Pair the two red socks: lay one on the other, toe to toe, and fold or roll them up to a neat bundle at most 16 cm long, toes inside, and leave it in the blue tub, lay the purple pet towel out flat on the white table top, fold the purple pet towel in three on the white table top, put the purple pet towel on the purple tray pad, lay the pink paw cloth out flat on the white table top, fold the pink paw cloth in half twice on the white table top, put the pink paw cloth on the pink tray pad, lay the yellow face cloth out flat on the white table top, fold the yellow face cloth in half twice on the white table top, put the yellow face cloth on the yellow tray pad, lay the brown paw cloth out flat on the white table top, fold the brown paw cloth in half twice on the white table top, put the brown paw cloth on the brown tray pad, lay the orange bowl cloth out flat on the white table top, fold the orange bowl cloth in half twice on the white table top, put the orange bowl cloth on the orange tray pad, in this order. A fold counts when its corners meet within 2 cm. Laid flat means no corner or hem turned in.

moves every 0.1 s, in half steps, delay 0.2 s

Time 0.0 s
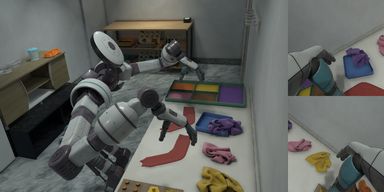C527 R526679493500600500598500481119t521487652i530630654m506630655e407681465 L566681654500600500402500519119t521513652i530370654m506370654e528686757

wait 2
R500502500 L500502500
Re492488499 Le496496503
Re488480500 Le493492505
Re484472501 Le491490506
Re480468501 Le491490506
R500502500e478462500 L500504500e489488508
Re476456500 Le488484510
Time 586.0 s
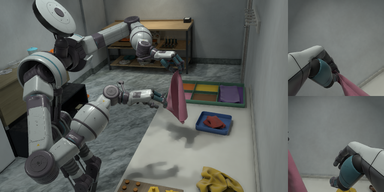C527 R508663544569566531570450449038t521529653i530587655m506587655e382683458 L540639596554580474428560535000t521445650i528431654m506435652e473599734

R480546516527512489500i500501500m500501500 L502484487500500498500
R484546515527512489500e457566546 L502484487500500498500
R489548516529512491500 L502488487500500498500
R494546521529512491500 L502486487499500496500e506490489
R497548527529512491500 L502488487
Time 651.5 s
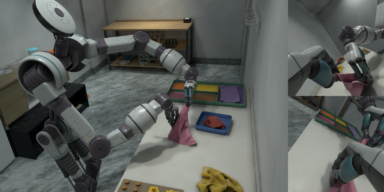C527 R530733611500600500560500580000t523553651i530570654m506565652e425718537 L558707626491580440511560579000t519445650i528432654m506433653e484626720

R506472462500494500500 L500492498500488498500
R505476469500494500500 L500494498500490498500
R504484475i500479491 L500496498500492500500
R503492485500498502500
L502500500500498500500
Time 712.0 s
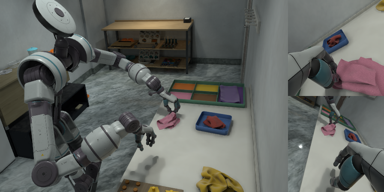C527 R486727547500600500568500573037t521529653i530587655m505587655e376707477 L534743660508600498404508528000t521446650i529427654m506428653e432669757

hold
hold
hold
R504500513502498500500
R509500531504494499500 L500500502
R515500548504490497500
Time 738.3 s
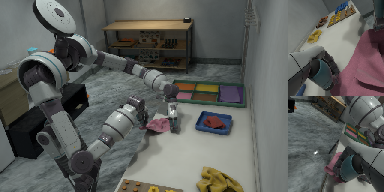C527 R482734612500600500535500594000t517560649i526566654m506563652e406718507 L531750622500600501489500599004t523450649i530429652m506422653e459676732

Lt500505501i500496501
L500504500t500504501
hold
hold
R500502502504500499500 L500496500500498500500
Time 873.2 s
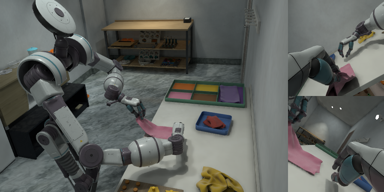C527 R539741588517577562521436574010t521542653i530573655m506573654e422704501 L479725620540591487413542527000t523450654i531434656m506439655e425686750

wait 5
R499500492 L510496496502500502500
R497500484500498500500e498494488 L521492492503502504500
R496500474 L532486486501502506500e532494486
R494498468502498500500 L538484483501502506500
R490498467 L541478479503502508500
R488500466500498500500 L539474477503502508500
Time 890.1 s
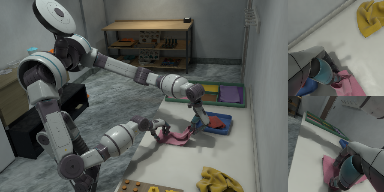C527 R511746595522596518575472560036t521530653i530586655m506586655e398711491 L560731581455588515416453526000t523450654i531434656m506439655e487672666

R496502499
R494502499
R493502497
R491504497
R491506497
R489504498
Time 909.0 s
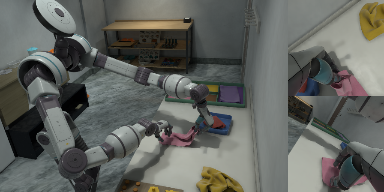C527 R515743587522594526561466572029t521535652i530584654m506585654e406691474 L566731579455588514416453526000t523450654i531434656m506439655e488670660

R519498472520484486500t500503500i500496500m500496500e479522508
R526502485520482488500t500505500i500494500m500495500
R533502492520482488500i500494500m500495500
R537502493518484489500t500504500i500495500m500495500
R532504498515488491500t500506498i500495498m500497499
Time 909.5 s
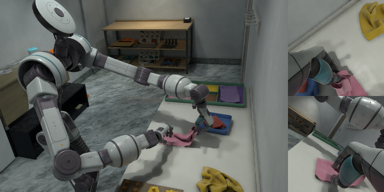C527 R520741579527585546544447572020t521538653i530578655m506579655e402696476 L566731579455588515416453526000t523450654i531434656m506439655e488670660

R522502500509492494500t501514496i500491497m500495498
Rt500500499i500499500m500499500
Rt500503500i500498500m500499500
Rt501506498i500496498m500498499
R500500500t501511497i500493497m500496498
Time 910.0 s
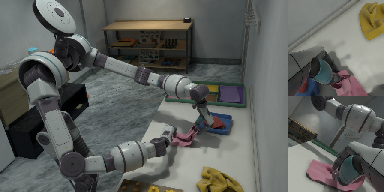C527 R526741579528579555535438570005t522547651i530571653m506573654e403703484 L566731579455588515416453526000t523450654i531434656m506439655e488670660

Rt499494502i500505502m500501501
Rt499490503
Ri500506502
hold
hold
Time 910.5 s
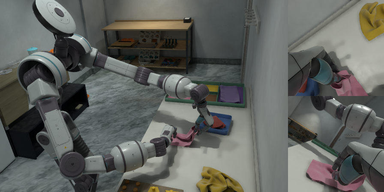C527 R526741579528579555535438570009t521544653i530573655m506573654e403703484 L566731579455588515416453526000t523450654i531434656m506439655e488670660

hold
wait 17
R489500498498506502500i500501500m500501500
R479500496495512505500t500498500i500502500m500502500
R468500493493518505500
R462498492491522506500m500502500
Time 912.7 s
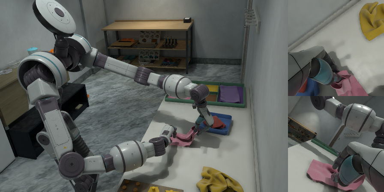C527 R524741579528580554538439570012t521542653i530575654m506574654e402702483 L566731579455588514416453526000t523450654i531434656m506439655e488670660

R462498494491520508500t500498500i500502500m500502500e489440439
R469498495491518508500e499440447
R473500497491518506500e496458464
R474500503493518505500t500498500i500502500m500502500
R476496504493516505500
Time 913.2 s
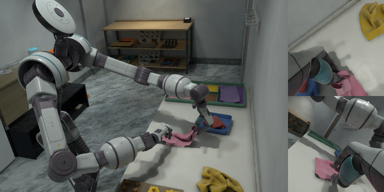C527 R515741577532586540555449566018t521539653i530577654m506577654e398689468 L566731579455588515416453526000t523450654i531434656m506439655e488670660

R480498503493518507500t500499500i500501500m500501500
R483500505493522507500t500498500i500501500m500502500
R483502505491526508500t500499500m500501500
R483502509491530508500t500498500i500502500m500502500
R486506513493532507500i500501500m500501500
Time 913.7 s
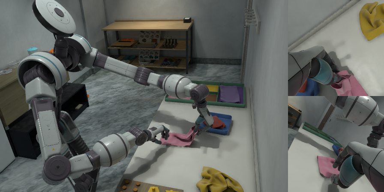C527 R510741578533590529569457557023t521536653i530579654m506580654e387701474 L566731579455588514416453526000t523450654i531434656m506439655e488670660

R489510516493534507500t500497500i500503500m500502500
R491512518493532509500t500499500i500501500m500501500
R493516519493530509500t500498500i500502500m500502500
R495518519493526507500m500502500
R495522517494518503500
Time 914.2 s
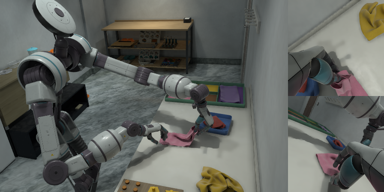C527 R507744581531594515586465537027t521534653i530582654m506582655e378719493 L566731579455588514416453526000t523450654i531434656m506439655e488670660

R498522514i500501500
R498520511
R499508504500500500500e502500500
hold
hold
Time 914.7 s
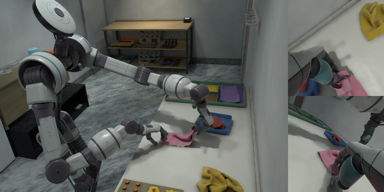C527 R506748584531594511589467531029t521534653i530583654m506583655e375724501 L566731579455588514416453526000t523450654i531434656m506439655e488670660

Rt501498501
R502502502
R502504502
R504506501t501498500
R507506503
R509508505t501498500
R511508504
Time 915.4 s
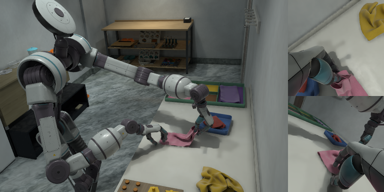C527 R507748584531594511589467531030t521533653i530583654m506583655e376724501 L566731579455588515416453526000t523450654i531434656m506439655e488670660

R511508504
R513508504
R513508504
R513508504t501499501
R511508504
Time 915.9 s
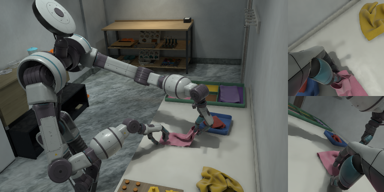C527 R509748585531595511589467531031t522532653i530583654m506583655e379724503 L566731579455588515416453526000t523450654i531434656m506439655e488670660

R511508502
R513508502
R513508504
R511508504t499500500
R509508503
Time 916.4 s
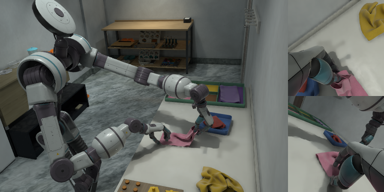C527 R512748586531595511589467531031t522532654i530583654m506583655e381724504 L566731579455588515416453526000t523450654i531434656m506439655e488670660

R507508503
R504508501
hold
hold
Rt499500500
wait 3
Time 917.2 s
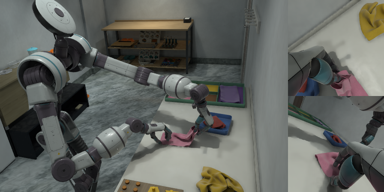C527 R513748586531594511589467531030t522533653i530583654m506583655e382725504 L566731579455588514416453526000t523450654i531434656m506439655e488670660

R500506500t499501500m500499500
R498506498t499503500i500496500m500496500
Rt500504499i500498499m500499499
R498506498t501512497i500493498m500496498
Rt502520494i499488497m500494498
R498504500t502521493i499487496m500493498
R496502499t502518493i500488496m500493498
Rt498485505i501508503m500503502
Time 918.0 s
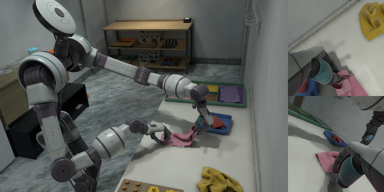C527 R512749586531594511589467531006t523549649i530573652m506577653e381725504 L566731579455588515416453526000t523450654i531434656m506439655e488670660

Rt498486506i500506504m500501503
R498502500t498489505i500505503m500500502
R496502499t499500502i500498501m500496501
R496504499t500503501i500495500m500495500
R498504498i500495500m500496500
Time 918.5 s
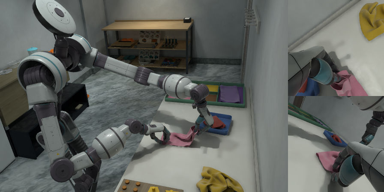C527 R512749585531594511589467531011t521544652i530576655m506575654e380725504 L566731579455588514416453526000t523450654i531434656m506439655e488670660

R498504498t500503499i500497499m500498499
Rt501512496i500492497m500496498
Rt502523491i499486494m500492496
Rt503527488i499483493m501491496
hold
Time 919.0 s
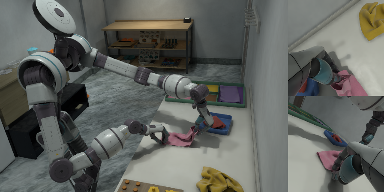C527 R511749585531594511589467531000t522552651i530569653m506569653e379725503 L566731579455588515416453526000t523450654i531434656m506439655e488670660

Rt504520491i500484493
hold
Rm500495498
Ri499483493
hold
Rt504519491
Rm500494498
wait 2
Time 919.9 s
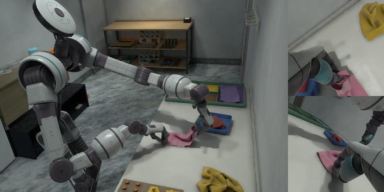C527 R511749585531594511589467531000t521558649i530566653m506565652e379725503 L566731579455588515416453526000t523450654i531434656m506439655e488670660

R502498500
R502494500i499484493
R504490499
R504486499
R506486501
R506486501t504520491
R504490499
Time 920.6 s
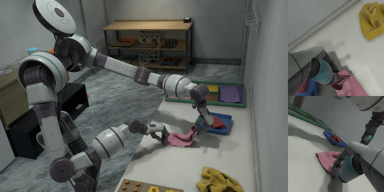C527 R512747585531594511589467531000t521558649i531565653m506564652e381724503 L566731579455588515416453526000t523450654i531434656m506439655e488670660

R502492500
hold
Rm501494497
hold
hold
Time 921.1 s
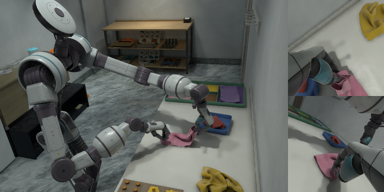C527 R512745585531594511589467531000t521559650i531565653m506565652e382724503 L566731579455588515416453526000t523450654i531434656m506439655e488670660

Rm500494497
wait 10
R500498498500502500500t504518492i498486494m500495498
R497498496t502507497i499492497m500499499
R497496494500504500500t501490502i499504500m500507501
R497496494500506500500t501488503i500504501m500505502
R497498496500508500500t500486503i499507501m500508502
R498500498500508500500t500491502i500504501m500503501
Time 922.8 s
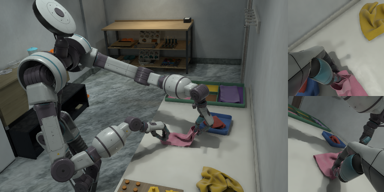C527 R512744584531594510590467529000t521555650i530567653m506568653e381725504 L566731579455588514416453526000t523450654i531434656m506439655e488670660

R500502500500510500500t500492501i500506501m500506501
R500504500500510500500t500497500i500501500m500502500
R500510502500510500500t500496500i500504500m500504500
R500514500498508500500t500494500i500506500m500506500
R502516502498506500500t500491500i500510500m500509500
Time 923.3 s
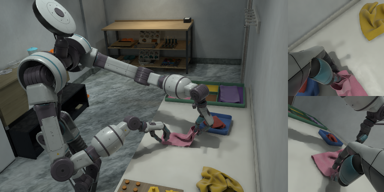C527 R512745584532594508592467521013t521541653i530574655m506575655e378728509 L566731579455588514416453526000t523450654i531434656m506439655e488670660

R505514503t500489500i500511500m500511500
hold
Rt500495500
R500502500t501496500
hold
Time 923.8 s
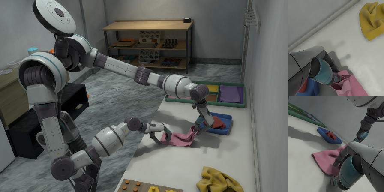C527 R513748584532594507593467518036t521531653i530587654m506587654e378729512 L566731579455588515416453526000t523450654i531434656m506439655e488670660

Rt501496501
hold
R502502500
R504504501t500496501
R506504501t500496501
R511504502
R513504502t501497500
